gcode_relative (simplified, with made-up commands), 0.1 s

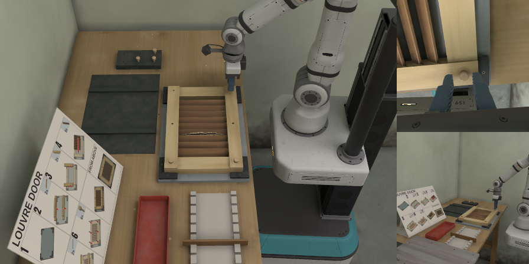R 324 -56 62, 0 0 -100, 5 -100 0, 26. Base. Camera 374 1135 1175, 3 -66 -75, -100 -5 0

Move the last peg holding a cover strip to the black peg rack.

G91 G1 X0.0 Y0.0 Z-2.0
